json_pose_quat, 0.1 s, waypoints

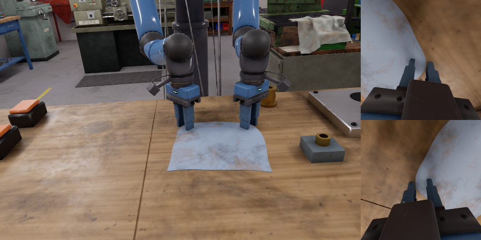R 579 -51 13, 2 3 -100, 76 65 4, 26. L 595 133 13, 2 -3 -100, -64 77 -4, 26. Camera 1309 -47 402, -89 -2 -46, 1 100 -6
{"right": {"position": [0.579, -0.051, 0.013], "rotation": [0.006, 0.420, 0.907, 0.017], "gripper": 0.026}, "left": {"position": [0.595, 0.133, 0.013], "rotation": [0.006, -0.338, 0.941, -0.019], "gripper": 0.026}}

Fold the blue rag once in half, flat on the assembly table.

{"right": {"position": [0.581, -0.049, 0.007], "rotation": [0.001, 0.422, 0.907, 0.011], "gripper": 0.016}, "left": {"position": [0.599, 0.131, 0.009], "rotation": [0.005, -0.340, 0.940, -0.013], "gripper": 0.017}}
